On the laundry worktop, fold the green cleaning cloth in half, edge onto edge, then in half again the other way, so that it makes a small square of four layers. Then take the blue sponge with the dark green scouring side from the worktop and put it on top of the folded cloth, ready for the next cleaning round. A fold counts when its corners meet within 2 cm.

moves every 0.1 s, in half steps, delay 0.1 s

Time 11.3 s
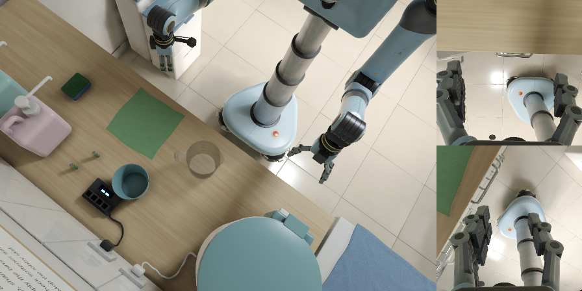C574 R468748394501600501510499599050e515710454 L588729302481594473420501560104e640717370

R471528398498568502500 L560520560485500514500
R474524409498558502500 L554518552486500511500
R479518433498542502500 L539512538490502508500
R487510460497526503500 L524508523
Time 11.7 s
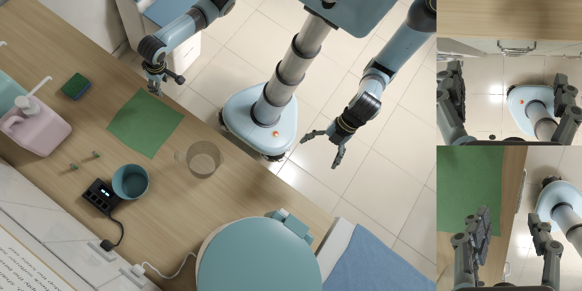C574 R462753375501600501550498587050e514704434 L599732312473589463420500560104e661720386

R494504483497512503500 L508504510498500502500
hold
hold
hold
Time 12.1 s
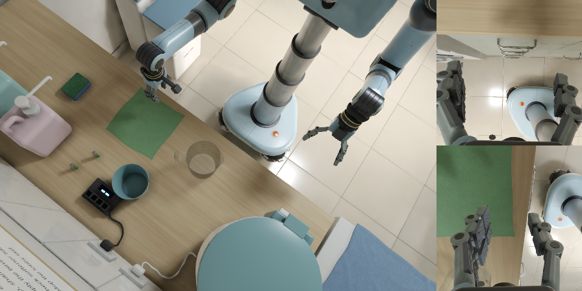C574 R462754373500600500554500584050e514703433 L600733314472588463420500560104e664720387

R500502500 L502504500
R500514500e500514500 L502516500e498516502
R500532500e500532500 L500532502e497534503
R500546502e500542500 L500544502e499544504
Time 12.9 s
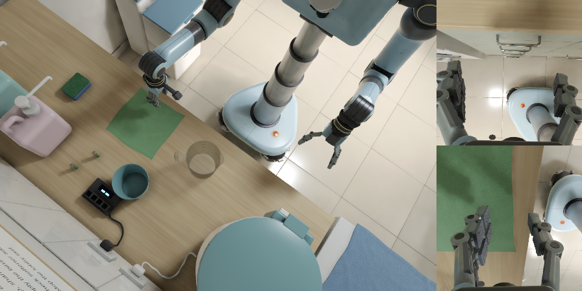C574 R462768373500600500554500584050e514716433 L600747314472588462420500560104e664732388

R500526502e498540500 L500526500e495540495
Re498522500 L500512500e497524495
hold
hold
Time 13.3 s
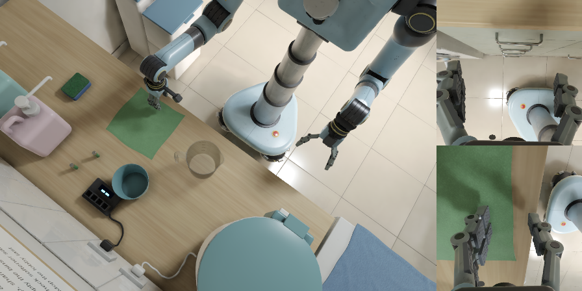C574 R462771373500600500554500584050e514721433 L600750313472588463420500560104e664737387

hold
hold
R500502500
R498504502
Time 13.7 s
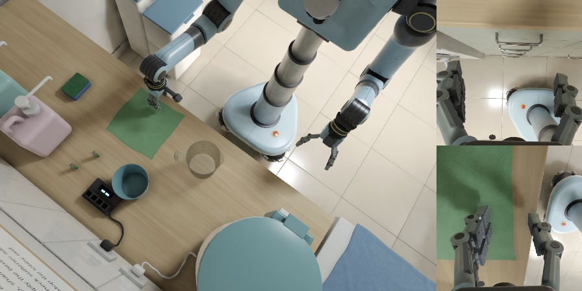C574 R462771373500600500554500584050e514721433 L600751313472588463420500560104e664737387

R497508503
R497510503
R497510503
R497508505
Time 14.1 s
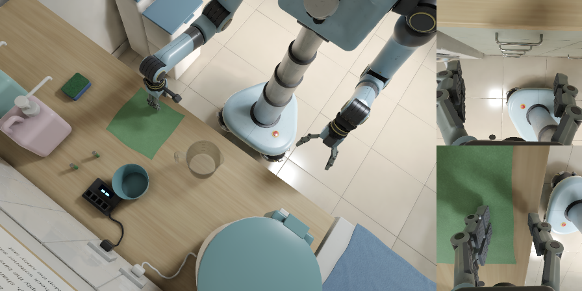C574 R461773373500600500554500584050e514721433 L600751313472588463420500560104e664737387

R497510505
R498510502502502500500
R500510500
R500510500500500500500
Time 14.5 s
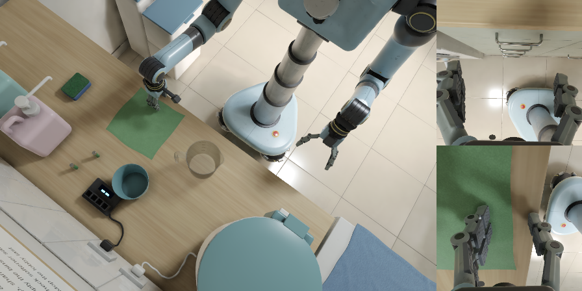C574 R460776374500600501555499583050e513720433 L600751313472588463420500560104e664737387

R500510502
R500498502
hold
R500500500
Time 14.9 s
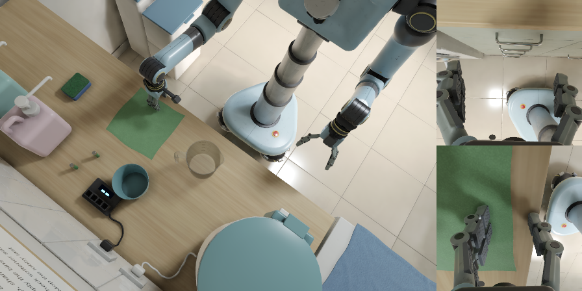C574 R460776374500600500555500584050e513721433 L600751313472588463420500560104e664737387

hold
hold
hold
R500502500
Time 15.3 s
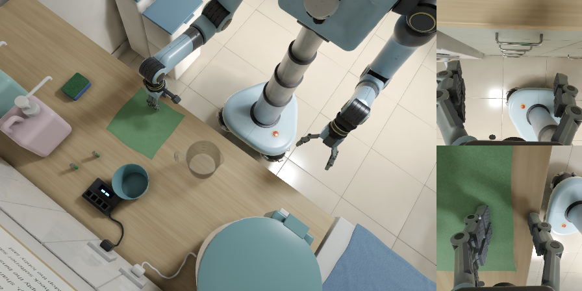C574 R460776374500600500555500584050e513721433 L600751313472588463420500560104e664737387

R503502503
R515502521
R529502539
R535502550
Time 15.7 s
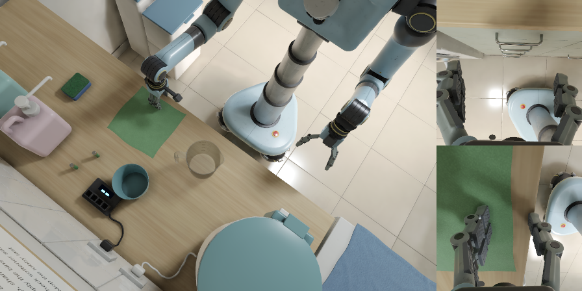C574 R463776378500600500555500584050e516724438 L600751313472588463420500560104e664737387

R535502550500498498500
R523502532
hold
R500502502
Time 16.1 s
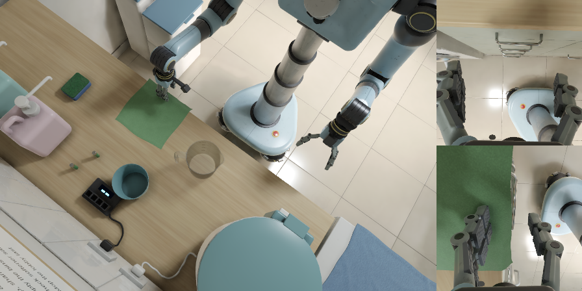C574 R468776385500600499554501584050e519728446 L600751314472588463420500560104e664737387

hold
hold
R500502502498502502500
R502500500484508512500
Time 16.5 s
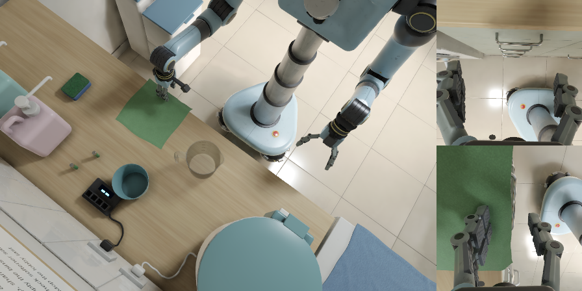C574 R468776385499600499555501584050e519728446 L600751313472588463420500560104e664737387

R504498501468512521500
R505502505452508533500
R505508503442502542500
R499512496438500544500
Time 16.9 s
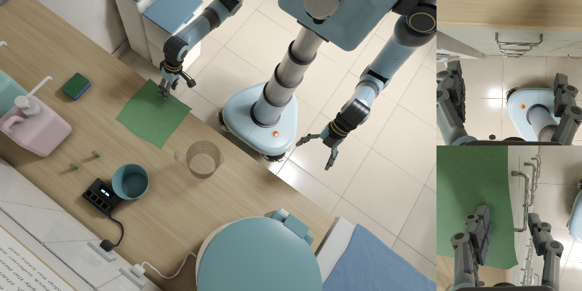C574 R469777385476592468554540574050e529734467 L600751314472588463420500560104e664737387

R493512487440500542500
R488508482452500533500
R486502483466500524490
R489492488483500514500
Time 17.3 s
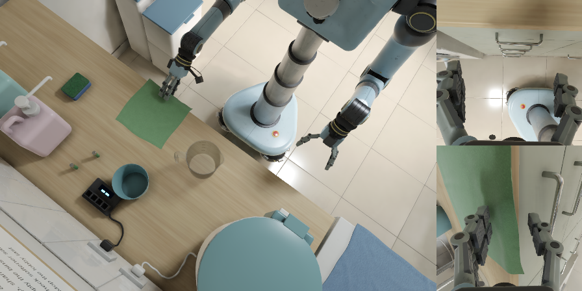C574 R467779382456567440540574554048e538734480 L600751313472588463420500560104e664737387

R497484497493500506482
R502474502
R503470505500500500487
R503474505
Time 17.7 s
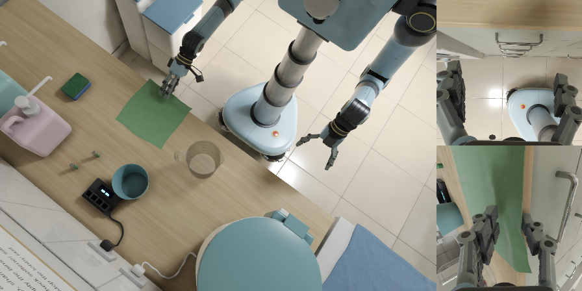C574 R467774382455564438538577552024e538734482 L600751313472588463420500560104e664737387

R503482503500500500485
R502490500
hold
R500498500
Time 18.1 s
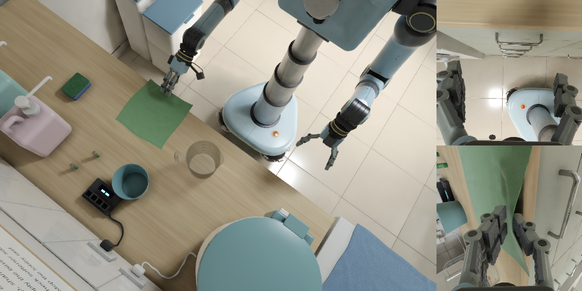C574 R467772382455564438538577552008e538734483 L600751313472588463420500560104e664737387

R500500500500500500492
R500502502
R501502504
R503502503
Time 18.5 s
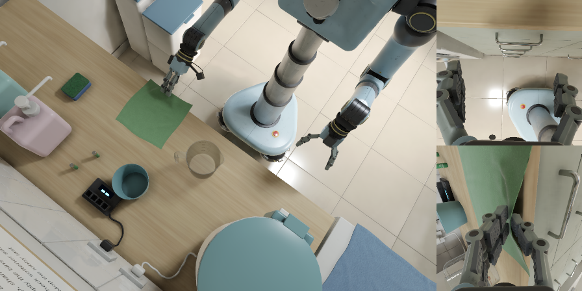C574 R467772382455564438538577552003e538734484 L600751313472588463420500560104e664737387

hold
hold
hold
hold
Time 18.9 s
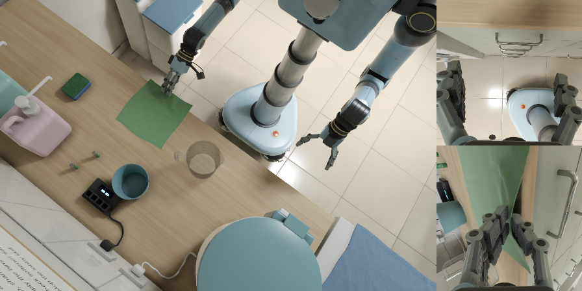C574 R467772382455564438538577552003e538734484 L600751313472588463420500560104e664737387

hold
R500500500
hold
hold
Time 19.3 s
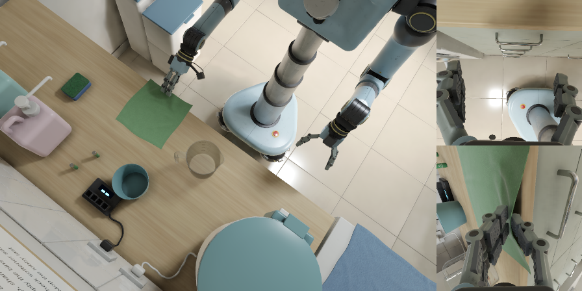C574 R467772382455564438538577552003e538734484 L600751313472588463420500560104e664737387

hold
hold
hold
hold
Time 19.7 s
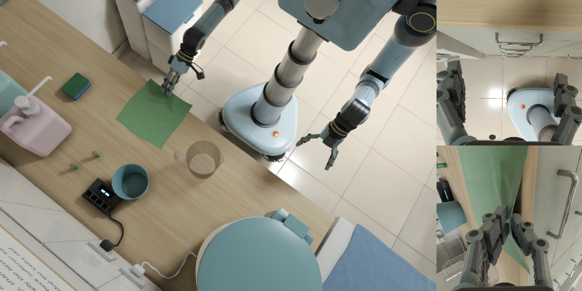C574 R467772382455564438538577552003e538734484 L600751313472588463420500560104e664737387

hold
hold
hold
hold
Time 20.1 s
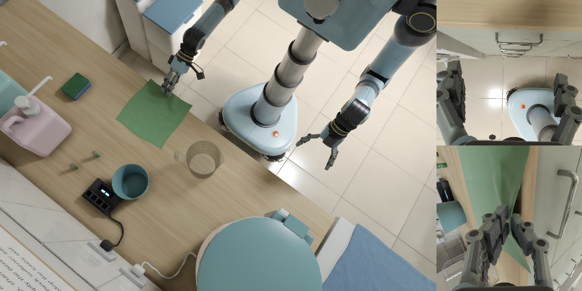C574 R467772382455564438538577552003e538734484 L600751313472588463420500560104e664737387

hold
hold
hold
hold
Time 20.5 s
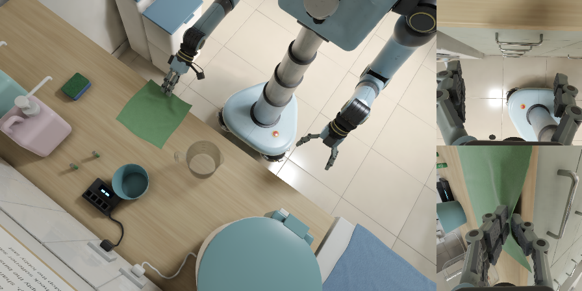C574 R467772382455564438538577552003e538734484 L600751313472588463420500560104e664737387

hold
hold
hold
hold
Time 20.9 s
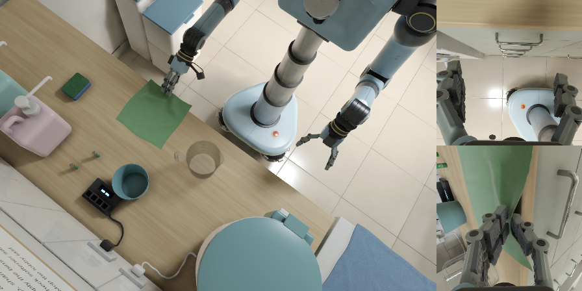C574 R467772382455564438538577552003e538734484 L600751313472588463420500560104e664737387

hold
hold
hold
hold
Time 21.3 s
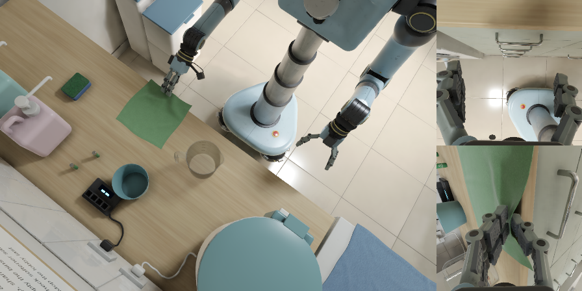C574 R467772382455564438538577552002e538734484 L600751313472588463420500560104e664737387

hold
hold
hold
hold
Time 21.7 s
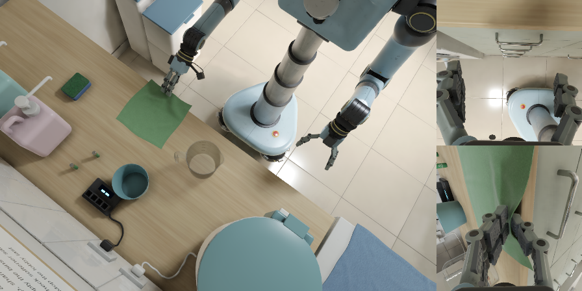C574 R467772382455564438538577552003e538734484 L600751313472588463420500560104e664737387

hold
hold
hold
hold
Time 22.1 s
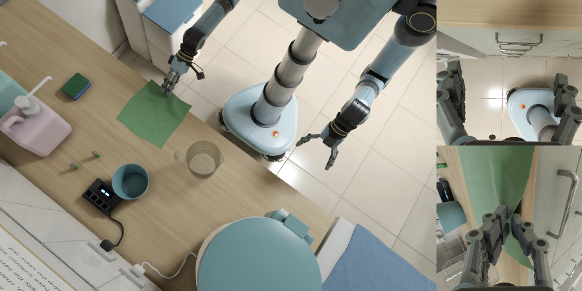C574 R467773382455564438538577552003e538734484 L600751313472588463420500560104e664737387

hold
hold
hold
hold
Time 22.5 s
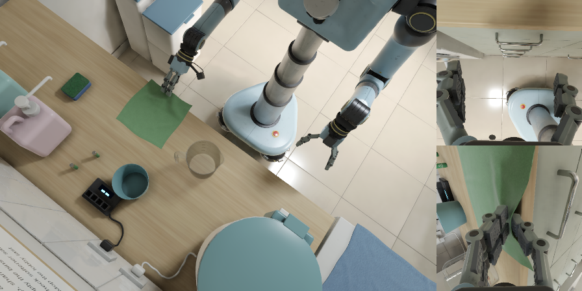C574 R467772382455564438538577552002e538734484 L600751313472588463420500560104e664737387

hold
hold
hold
R497502497523498483500
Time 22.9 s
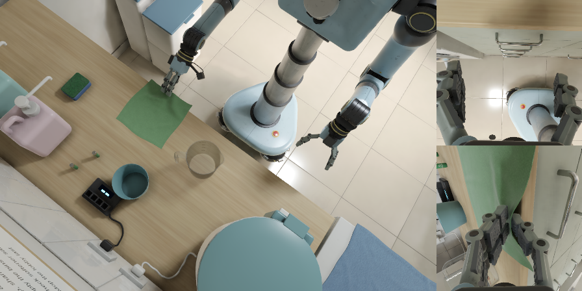C574 R467772382455564438538577552002e538734484 L600751313472588463420500560104e664737387

R494504493548496467500
R494504491559496460500
R494504493558496458500
R495500495559496460500
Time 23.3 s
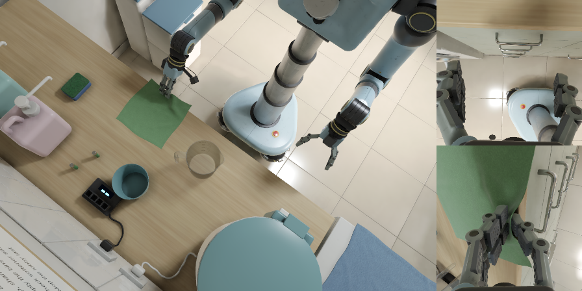C574 R466774381477592467552540575002e526733463 L600751313472588463420500560104e664737387

R494498493559496460500
R494496491555496463500
R493494487548496469500
R493492485536496478500
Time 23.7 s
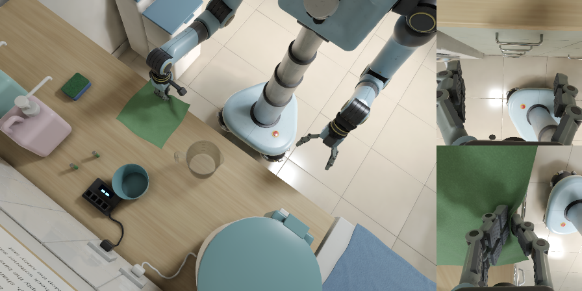C574 R465774379505600506555492583002e514722435 L600751313472588462420500560104e664737387

R493488485524498487500
R490488482
R485488477497500503500
R482490473484500510500
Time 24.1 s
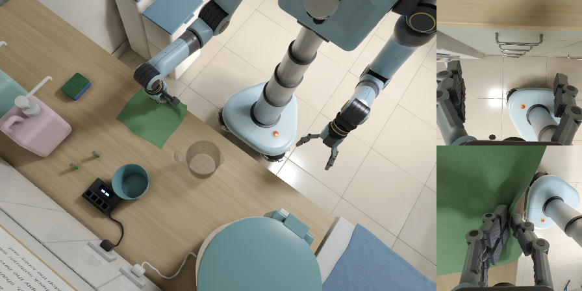C574 R462772375510598515553482583002e510714425 L600751313472588463420500560104e664737387

R481490469476500513500
R479492468477500515500
R475494462480500513500
R474498459488500509500
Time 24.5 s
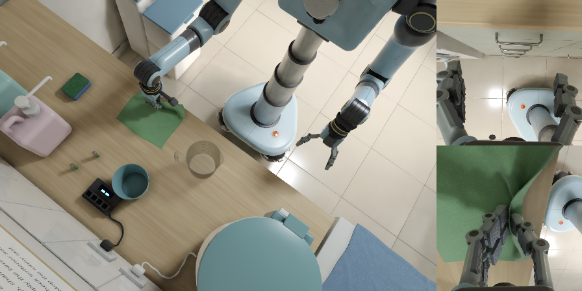C574 R458770368500600500554500584002e511716427 L600751314472588463420500560104e664737387

R471498453491500506500
R468498448489500506500
R466500448488500509500
R469502452486500509500
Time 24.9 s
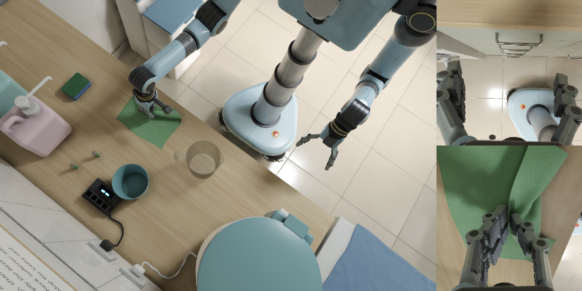C574 R451770357496600493554508584002e507708419 L600751313472588463420500560104e664737387

R471504453484500510500
R474506459484500510500
R479508468486502509500
R482510475488502509500
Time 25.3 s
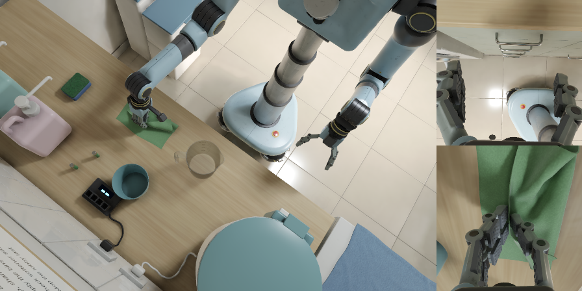C574 R445772348489598482553521582002e505703415 L600751313472588463420500560104e664737387

R488510482491500506500
R494506491
R498500498498500502500
R500498500
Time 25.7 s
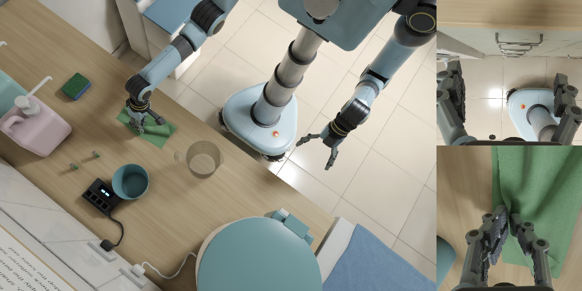C574 R443774345486597478552526581002e505701414 L600751313472588463420500560104e664737387

hold
hold
hold
hold
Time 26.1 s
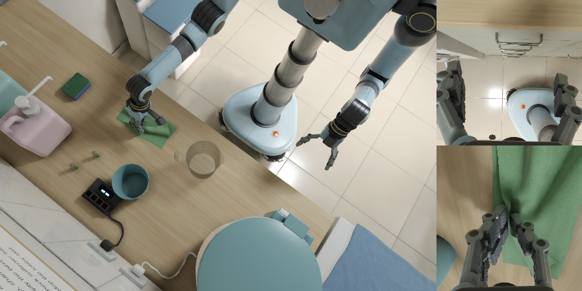C574 R443774345486597478552526581002e505702414 L600751313472588463420500560104e664737387

hold
hold
hold
hold
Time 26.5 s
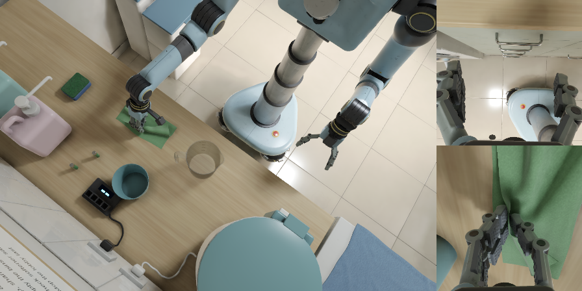C574 R443774345486597478552526581002e505702414 L600751313472588463420500560104e664737387

hold
hold
hold
R500498500500500500518
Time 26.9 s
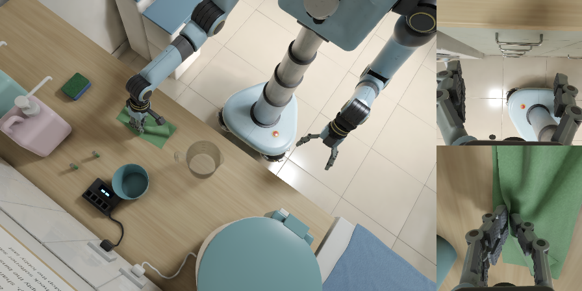C574 R443774345486597478552526581002e505702414 L600751313472588463420500560104e664737387

R500496498500500500539
R497490497
R497484497500500500540
R500472500500500500533
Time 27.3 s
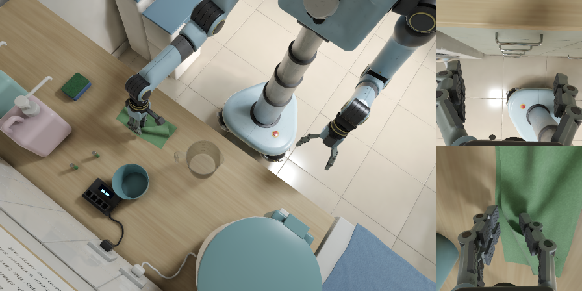C574 R443772345486597478552526581042e505701414 L600751313472588463420500560104e664737387

R502464502
R500474502
hold
hold
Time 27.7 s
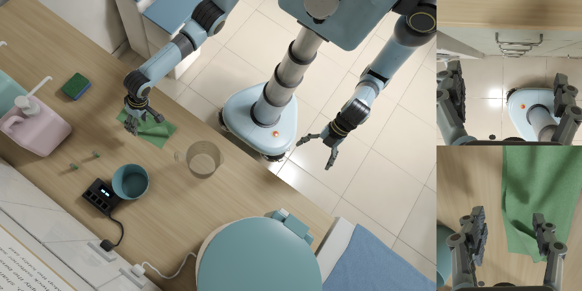C574 R443767345486597478552526581061e505702415 L600751313472588463420500560104e664737387

hold
hold
R514504497493480504504
R527510494485460507500
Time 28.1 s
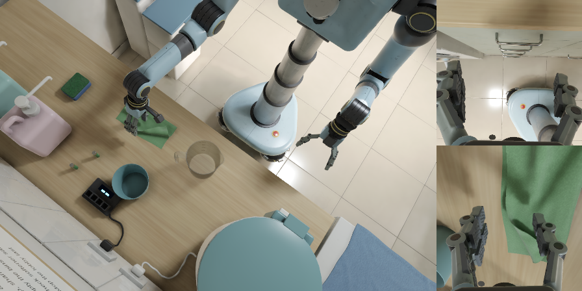C574 R444767344486596475547528584061e506704416 L600751313472588463420500560104e664737387

R536514496481450508500
R536514494479448507500
R533512482482454504500
R528506471488464503500
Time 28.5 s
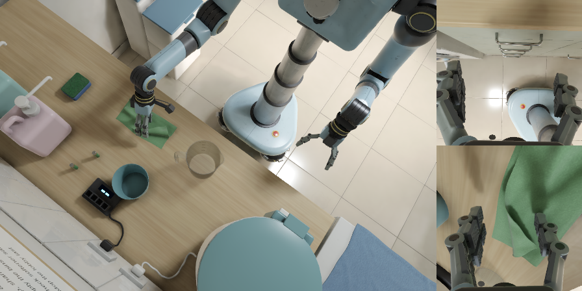C574 R451770342494591459513542590065e509712424 L600751314472588463420500560104e664737387

R523502466494480501500
R519500463
R514498462
R513498464
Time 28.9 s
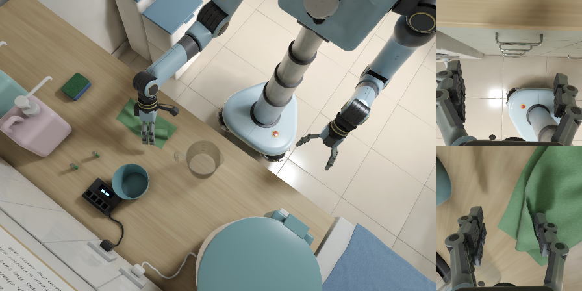C574 R455771334497590456505544590065e510709418 L600751313472588463420500560104e664737387

R511498465
R510498469
R508498482
hold
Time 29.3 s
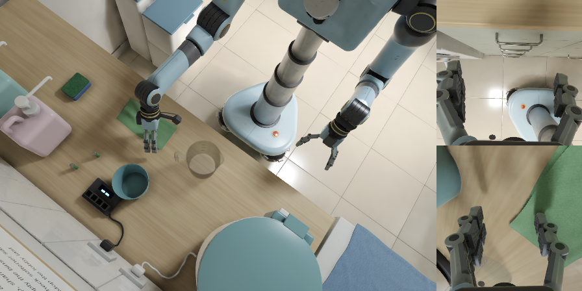C574 R457770328497590456505544590065e510704413 L600751313472588463420500560104e664737387

hold
hold
R501486504505486503516
R500472510510470510500
